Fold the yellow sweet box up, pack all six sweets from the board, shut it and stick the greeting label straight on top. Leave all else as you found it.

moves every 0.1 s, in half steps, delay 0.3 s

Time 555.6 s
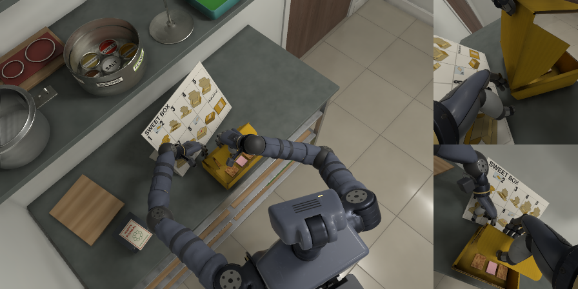C563 R484846414483598508432483571045t515517624i521576625m504576625r487577621l473579609e578845399 L452880421514598485441496419045t515483625i524423625m507423625r490460566l479461560e429810335

hold
hold
Rt500500501
hold
R500502502502500502500t500501500
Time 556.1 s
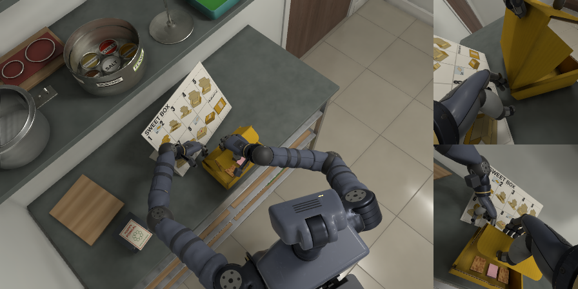C563 R486848413476596515433473569045t514516624i521576625m504576625r487577621l473579609e584849397 L452880421514598485441496419045t515483625i524423625m506423625r490460566l479461560e429810335

R504510499507500506500t501501500
R508518493510500510500
R510524490512500513500t500501500
R510524490514500513500
R508524491512500511500
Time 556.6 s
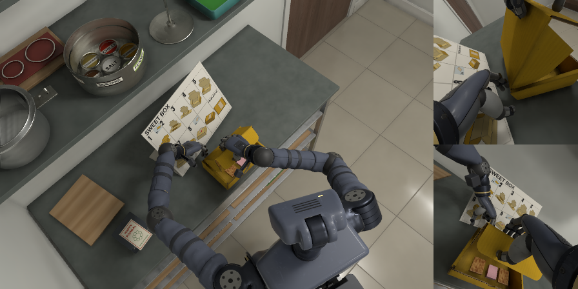C563 R486850412473594519434468568044t515517625i521576625m504576625r487577621l473579609e587851395 L452880421514598485441496419045t515483625i524423625m507423625r490460566l479461560e429810335

R508524493510500510500
R506526493509500508500
R506524493507500508500m500500501
R503516497
Re508498502
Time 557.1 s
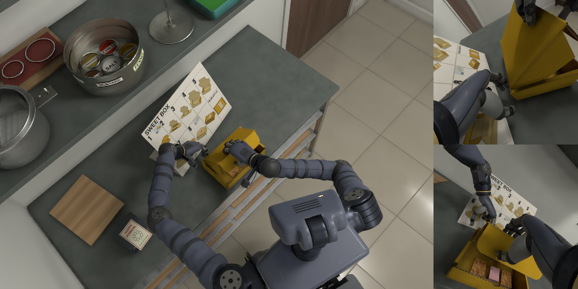C563 R488855410464589528438455564044t515517625i521576625m504576625r487577621l473579609e595856389 L452880421514598485441496419045t515483625i524423625m506423625r490460566l479461560e429810335

hold
hold
hold
R500510498503500503500m500500499 L500500500
R503518497507500506500
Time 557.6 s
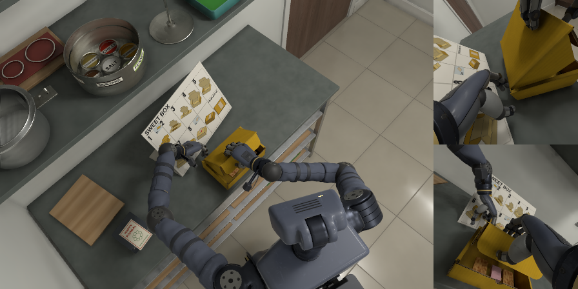C563 R489857410462588529439453564045t515517625i521576625m504577626r487577621l473579609e597856389 L452880421514598485441496419045t515483625i524423625m507423625r490460566l479461560e429810335

R505524497507500506500t501502499
R503524497507500508500m500499500
R503524497507500508500t501502500
R503522497507500506500m500499500
R502520498507500506500
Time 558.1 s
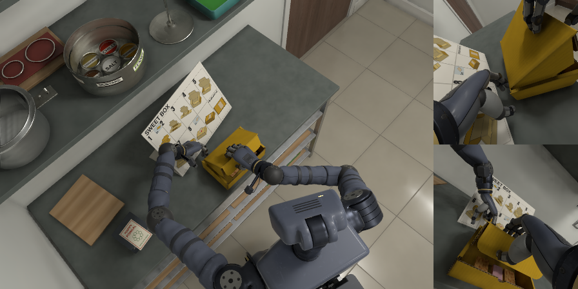C563 R490860409459585533441447561045t515517624i521576625m504577625r487577621l473579609e601859385 L452880421514598485441496419045t515483625i524423625m506423625r490460566l479461560e429810335

R502520498505500505500i500500501
R505522497507500508500
R505524495509500508500t500503500
R508524493509500508500
R505522495507500508500
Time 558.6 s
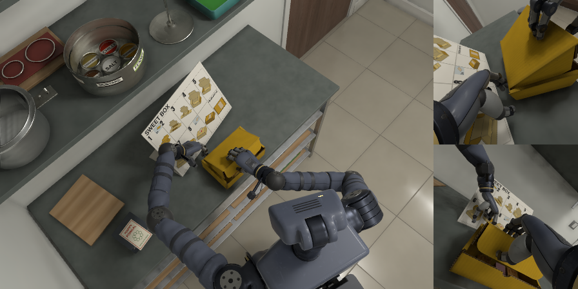C563 R490865408454580538444440558045t515516624i521577626m504577625r487577621l473579609e605862380 L452880421514598485441496419045t515483625i524423625m506423625r490460566l479461560e429810335

R505518497505500505500t500504500i501498500
R503514497m500498500
Ri500498499
R500504500t500504499
Li500501501
